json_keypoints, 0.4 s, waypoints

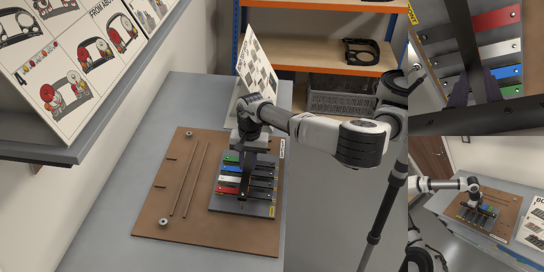R 641 58 85, 0 0 -100, 100 -1 0, 25. Base. Camera 573 1006 915, 17 -78 -60, -98 -20 -2
{"arm": {"points": [641.2, 58.2, 204.6, 618.9, 58.4, 84.6, 663.6, 58.2, 84.6]}, "base": [0.0, 0.0, 0.000]}

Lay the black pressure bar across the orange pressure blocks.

{"arm": {"points": [641.2, 56.9, 195.7, 623.9, 57.5, 75.7, 658.9, 57.4, 75.8]}, "base": [0.3, 0.5, -0.001]}
